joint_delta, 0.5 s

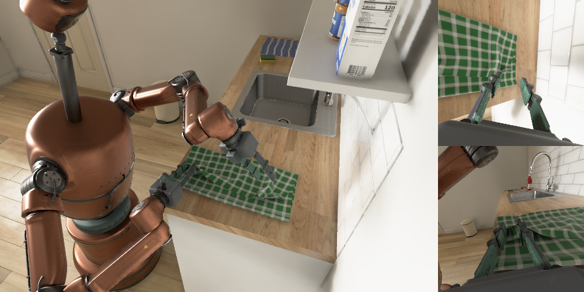R joints 54 59 -32 116 -56 38 -58, 543 19 961, 8 98 -15, 99 -6 16, 27. L joints 127 30 -80 68 80 -93 -39, 829 -5 1050, 53 17 -83, 84 -26 48, 50. Torso joints 176. Camera 895 -621 1721, -25 70 -67, 95 33 -1

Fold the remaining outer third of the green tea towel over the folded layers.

R594600476480564599613514 L498514511510509502487500
